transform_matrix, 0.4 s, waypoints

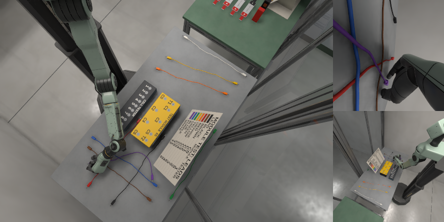R 365 -512 16, -66 -43 -61, 52 -85 4, 21, tips 19 26 148, 20 81 150, 8 52 83, -13 49 78. Base. Camera 682 -191 1289, -14 17 -98, 76 65 0
matrix: 0.541 0.523 -0.659 0.365 0.294 -0.852 -0.434 -0.512 -0.788 0.041 -0.614 0.016; gripper: 0.021; thumb: 0.019 0.026 0.148; index: 0.020 0.081 0.150; middle: 0.008 0.052 0.083; ring: -0.013 0.049 0.078
base: 0.000 0.000 0.000

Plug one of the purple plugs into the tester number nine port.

matrix: 0.541 0.522 -0.659 0.365 0.294 -0.852 -0.434 -0.512 -0.788 0.041 -0.614 0.029; gripper: 0.019; thumb: 0.020 0.029 0.149; middle: 0.008 0.052 0.088; ring: -0.013 0.049 0.080
